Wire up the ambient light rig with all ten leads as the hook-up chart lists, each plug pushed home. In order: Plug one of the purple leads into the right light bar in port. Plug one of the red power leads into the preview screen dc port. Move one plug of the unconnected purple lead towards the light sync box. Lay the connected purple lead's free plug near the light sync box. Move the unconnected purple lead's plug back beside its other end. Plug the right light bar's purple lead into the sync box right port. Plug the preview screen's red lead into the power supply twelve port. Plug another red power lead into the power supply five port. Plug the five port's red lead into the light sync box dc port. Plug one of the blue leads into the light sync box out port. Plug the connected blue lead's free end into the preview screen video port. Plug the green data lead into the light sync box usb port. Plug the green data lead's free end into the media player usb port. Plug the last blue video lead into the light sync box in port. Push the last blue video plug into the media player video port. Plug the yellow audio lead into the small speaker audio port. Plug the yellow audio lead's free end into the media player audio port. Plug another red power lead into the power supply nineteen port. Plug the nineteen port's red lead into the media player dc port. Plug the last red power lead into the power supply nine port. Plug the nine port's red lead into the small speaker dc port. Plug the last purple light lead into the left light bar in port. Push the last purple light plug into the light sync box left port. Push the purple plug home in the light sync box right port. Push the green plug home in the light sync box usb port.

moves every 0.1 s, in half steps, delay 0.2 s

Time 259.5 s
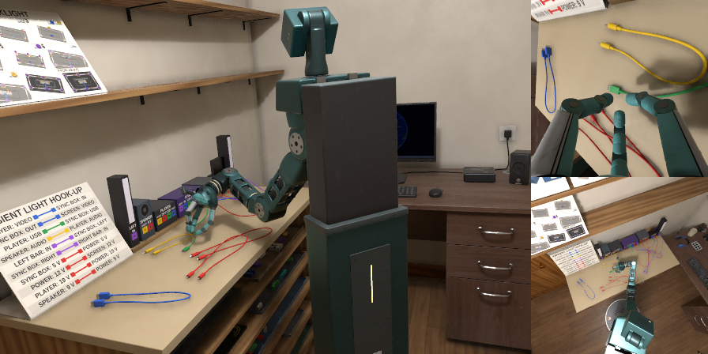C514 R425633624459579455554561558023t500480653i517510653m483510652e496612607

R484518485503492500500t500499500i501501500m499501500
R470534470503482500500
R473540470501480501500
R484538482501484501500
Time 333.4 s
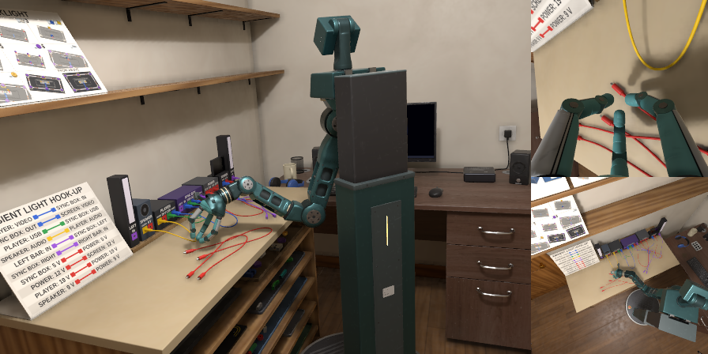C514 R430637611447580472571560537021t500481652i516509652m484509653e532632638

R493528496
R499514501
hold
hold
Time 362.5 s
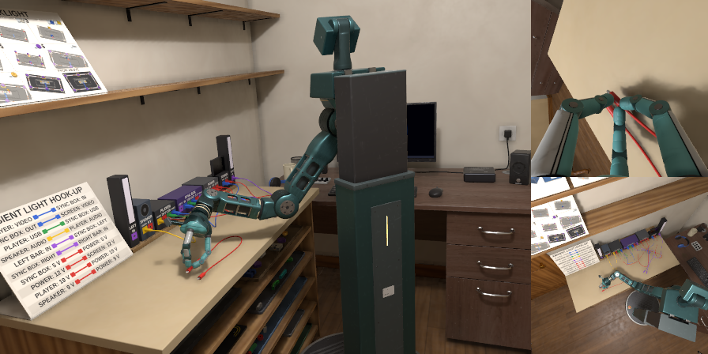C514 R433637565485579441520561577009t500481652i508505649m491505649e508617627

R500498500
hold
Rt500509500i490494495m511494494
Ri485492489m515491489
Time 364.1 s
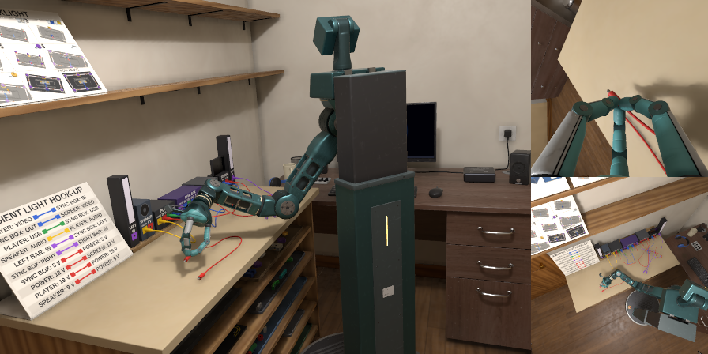C514 R432627569475577441517564575001t500490653i507504649m492504649e508618628

R511420600493530531500
R510434607493534526500
R515452614492536520500
R519466618494538516500
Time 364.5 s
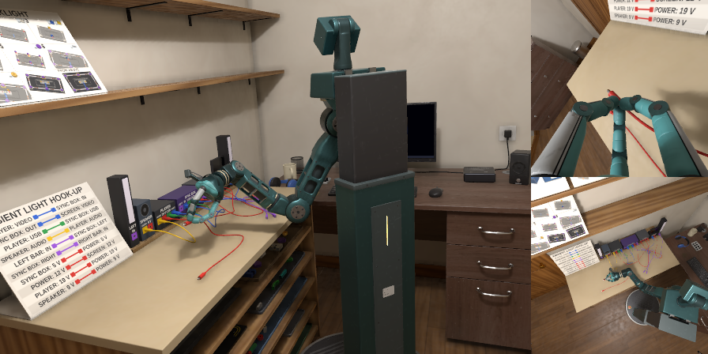C514 R434608590444563446514572568001t500490653i507504649m493504649e518625636

R522476621493540513500
R526480622493540510500
R526486625493542507500
R526490625492542506500
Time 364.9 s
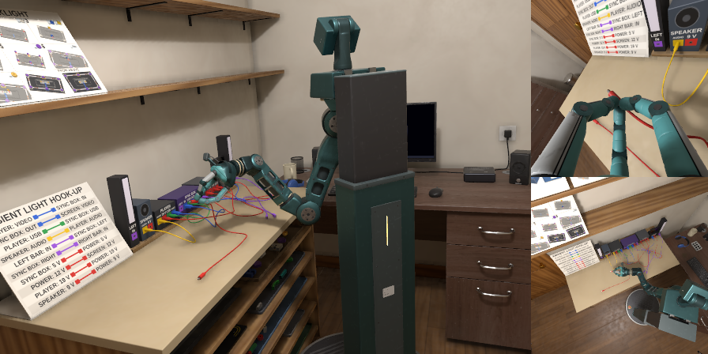C514 R437601615424552461524578558001t500491653i507504649m493504649e530631642

R526490625492542506500
R528490623492542506500
R529492625495544506500
R530494623493544505500
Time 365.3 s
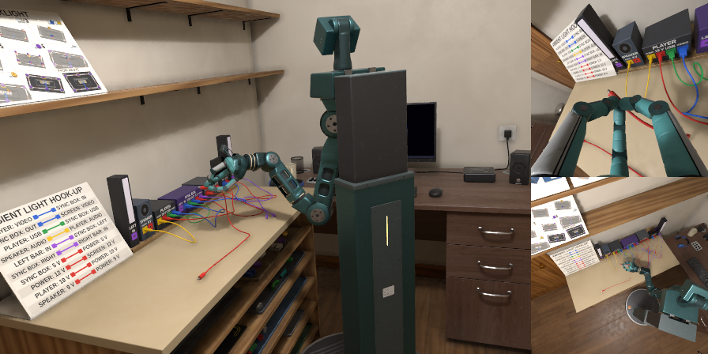C514 R443598643413546483535582544001t500491653i507504649m493504649e541634646

R530494623493542505500
R529494622493540505500
R526498625493540505500
R524502628492540503500
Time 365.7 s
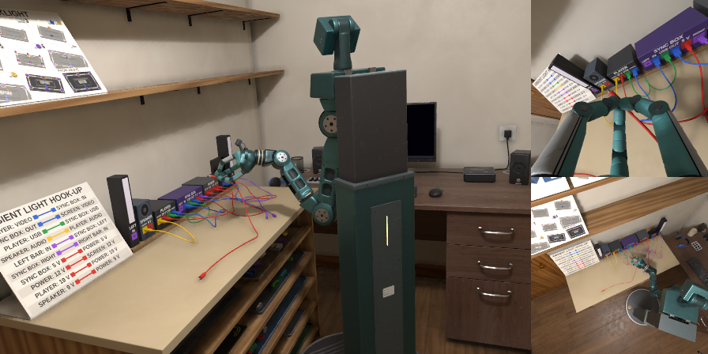C514 R450596670410543508543586528001t500491653i507504649m493504649e547635647

R521508625492536500500
R518518622490534499500
R509530623489530498500
R499538622488528495500
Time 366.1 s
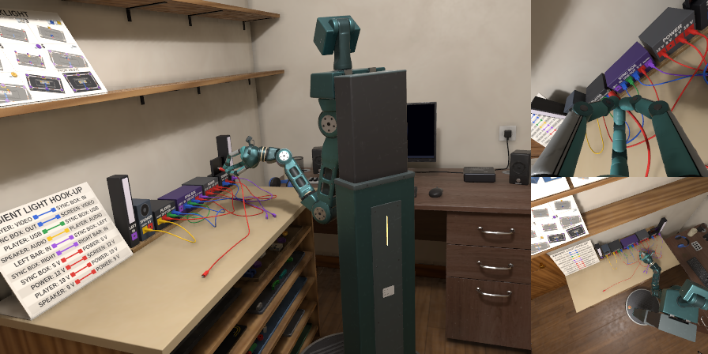C514 R455597697414542529547588510001t500491653i507504649m493504649e547635651

R489546621487524491500
R482554617484520488500
R469564607481514485500
R457572597478510482500
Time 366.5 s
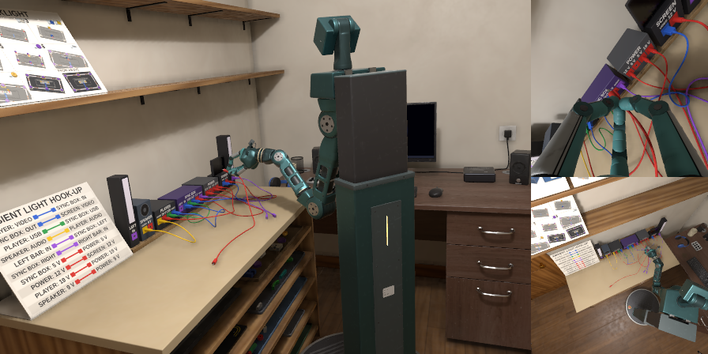C514 R454605723423550540551586492001t500491653i507504649m493504649e543632658

R446576576477504481500
R439576558476500478500
R439568536478498480500
R446556523481496482500
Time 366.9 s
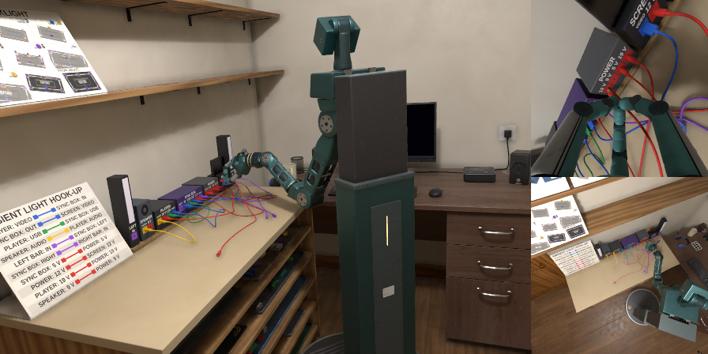C514 R445621742432565534561576476001t500491653i507504649m493504649e534626671

R469532510488496489500
R490510502
R499502499
hold
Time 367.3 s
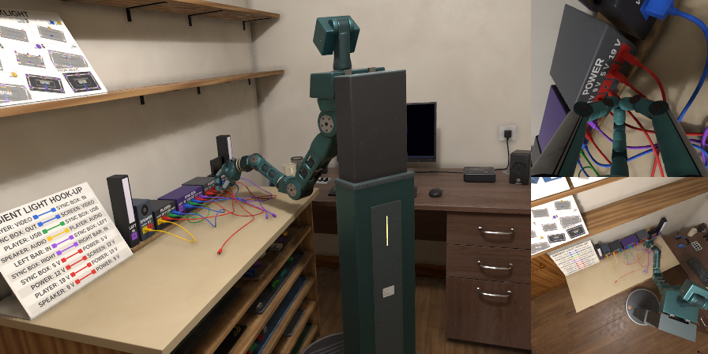C514 R436631746439576524569565469001t500491653i507504649m493504649e525618679

hold
R497502503504500501500
R496502504506498503500
R493502505503498503500
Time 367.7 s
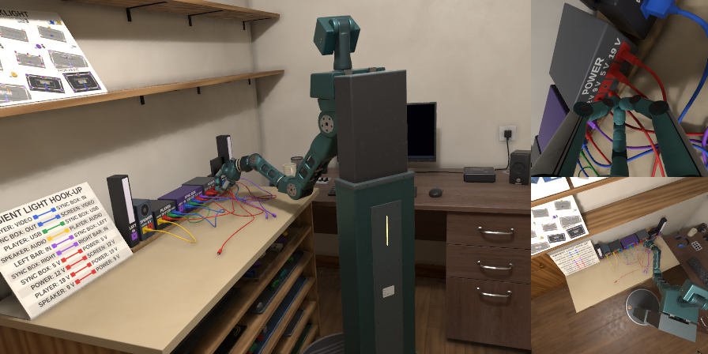C514 R436631746439575524569566470001t500491653i507504649m493504649e525618679

R492500506
R490500505
R492498503
R490500505t500498499
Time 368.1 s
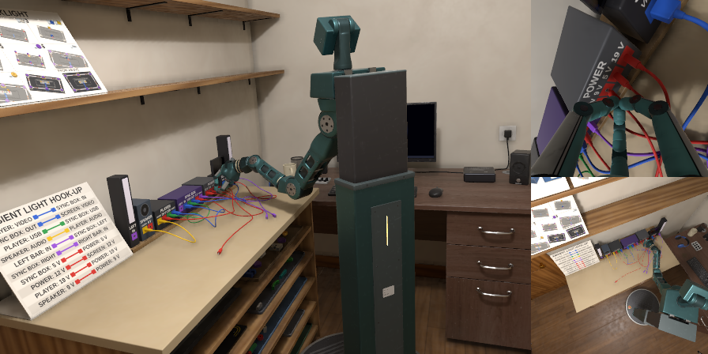C514 R434632748438574526568567472001t500491653i507504649m492504649e525618680

R487500505t500497498
R486500506t500496497
R483498506501500501500
R483498506t500500501
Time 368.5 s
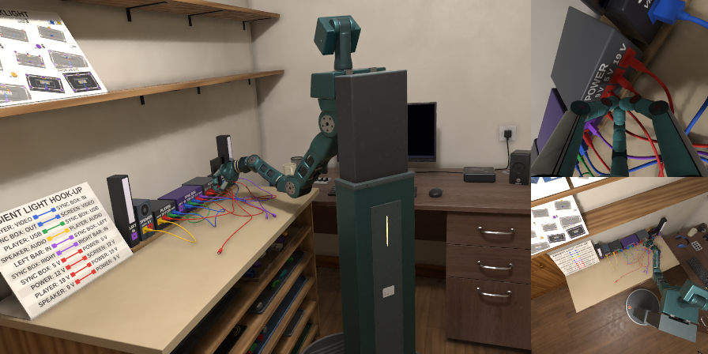C514 R433632748438574525569567472002t500489652i507504648m492504648e524616681

R485498505t500502502
R486498506
R486498506
R485498508t500502501
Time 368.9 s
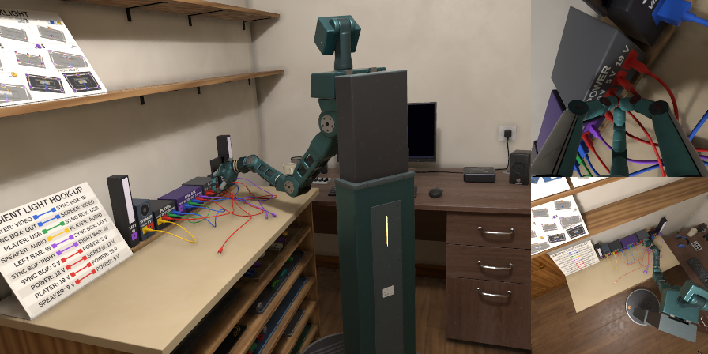C514 R432632749438574525569567472003t500488652i507504648m492505648e523615681

R482500508t500503500
R496504502500500500500t500503500
R496506502t500503500
Rt500503499
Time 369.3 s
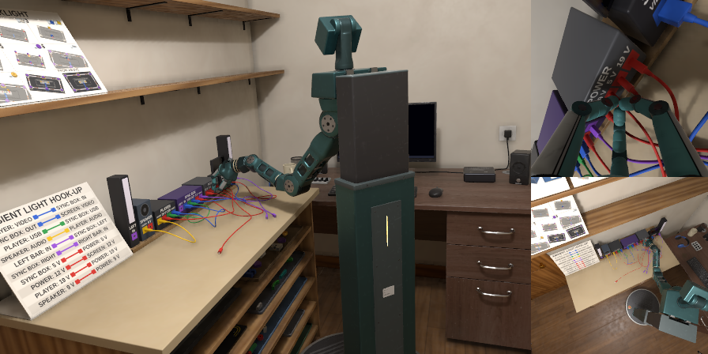C514 R432632749438574525569567472002t500490653i507504648m492505648e522615682

Rt500504498
hold
hold
Rt500495499i502501502m499501503
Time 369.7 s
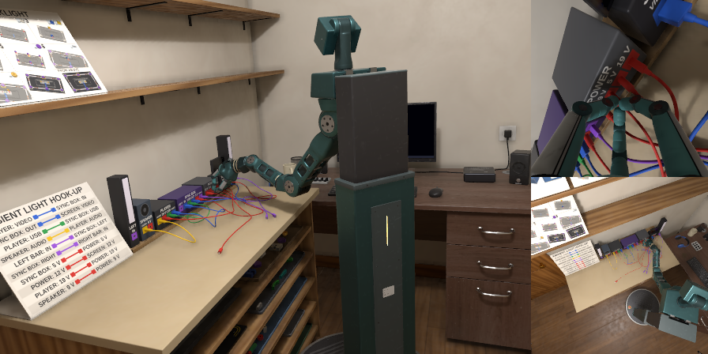C514 R432632749438574525569567472002t500490653i507504648m492505648e523615681

R496504502t500490499i511507505m490506505
R503494500t500488499i513508506m488507506
R517476494501500501500t500494500i513508505m488507505
R540442474515500511500t500499500i509505503m492505503
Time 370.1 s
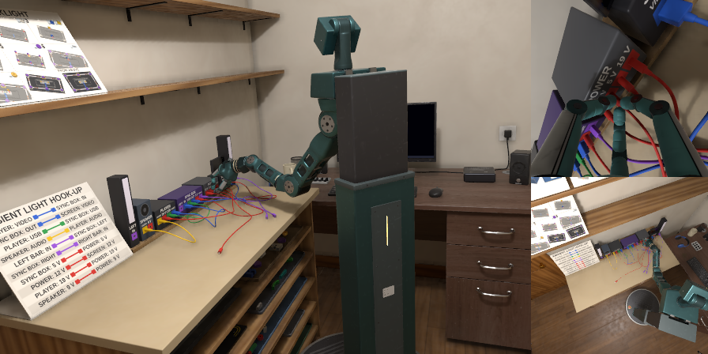C514 R432632749438574525569567472013t500483652i511507651m488507651e523615681

R560418449525498520500t500502501i501501500m499500500
R562430415523490519500i497498498m503498498
R554454389516482512500i495497498m504498498
R543474374513472504500m503498499
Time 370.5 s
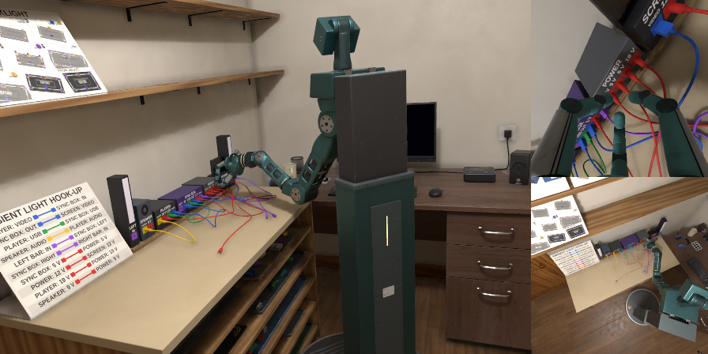C514 R441619741431565533562576481028t500480652i521512654m480512654e529622676

R537484368510466498500
R533492367508460494500
R528498363508454491500
R520504360509450490500
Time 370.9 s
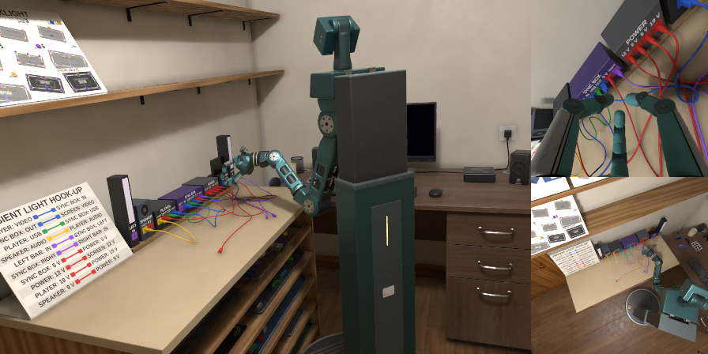C514 R450613714424560524562578501022t500481653i517510652m483510653e540631662

R514510361511446488500
R507516360509440487500
R503520361509436487500
R499524366508434486500
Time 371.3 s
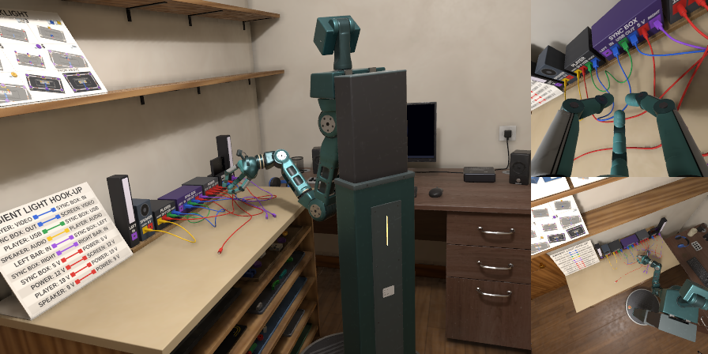C514 R454615684424565501562572531022t500481653i516509652m483510653e545633655

R497528367505432486500
R495534367502430483500
R490538369501430482500
R490542369495434479500
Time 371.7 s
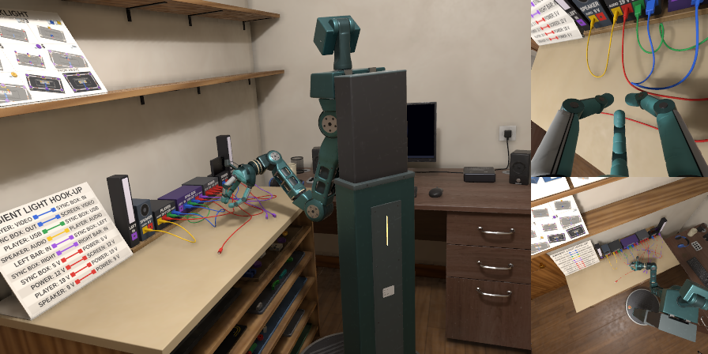C514 R454621654438573471547563562022t500481653i516509652m483510653e541633654

R491546372490442475500
R492546381490454475500
R493540398492466476500
R497524438494480483500
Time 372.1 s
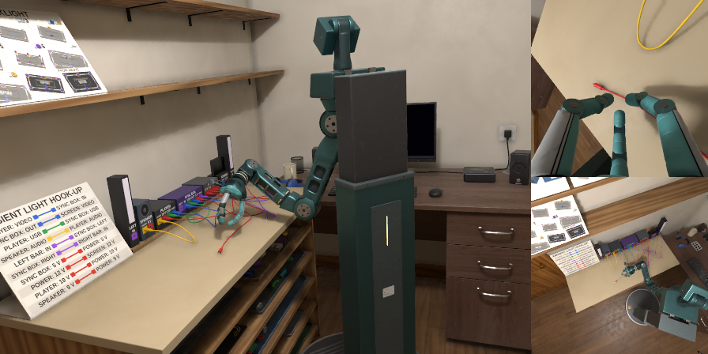C514 R453630626470580447525560576022t500481653i516509652m483510653e530630652

hold
hold
hold
R491516478
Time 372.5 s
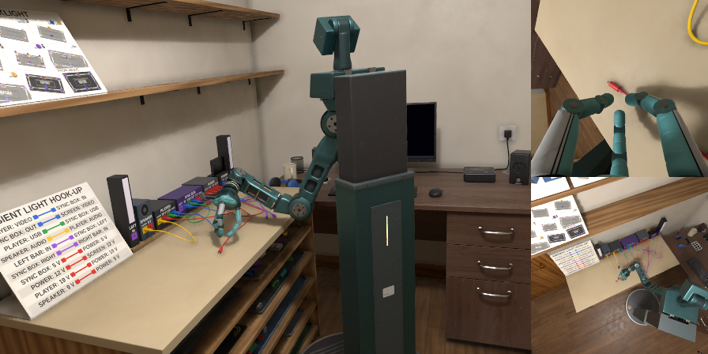C514 R453635615485580442522560577022t500481653i516509652m483510653e524628648

R481532455500498503500
R484538458
R489536476
R495524490
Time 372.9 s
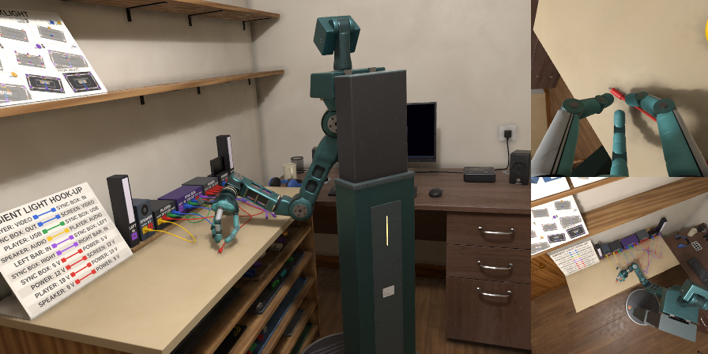C514 R451639609484580442520560577022t500481653i516509652m483510653e524628646

R499512499
hold
hold
Ri492496501m508495500
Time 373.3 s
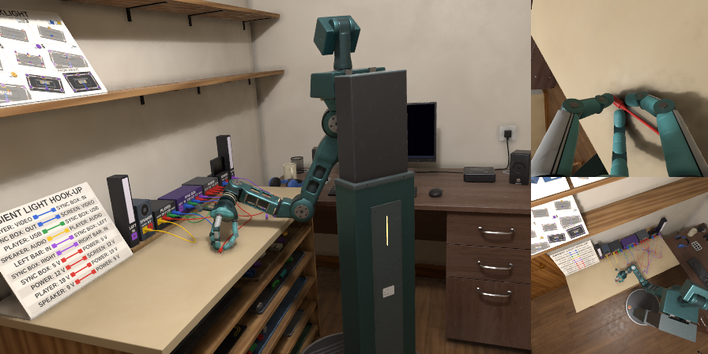C514 R450643607484580442520561577021t500481653i516509652m484509652e525628645

Ri486492493m515491491
Ri488493493m513492492
Ri491495494m510494493
Ri495498497m507497496
hold
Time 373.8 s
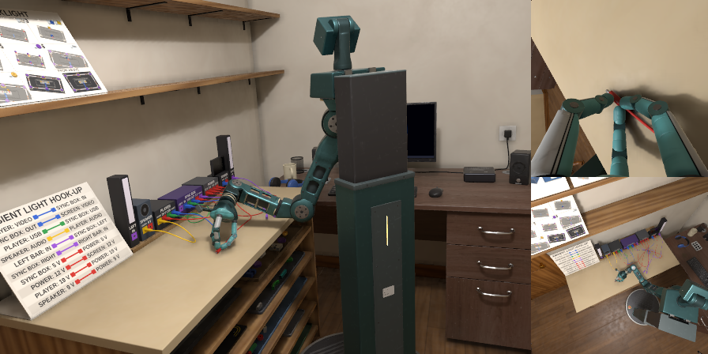C514 R450644607484580442520560577008t500481653i508504649m493504649e525629645

Ri496498498
hold
Ri496498498
Ri496498498
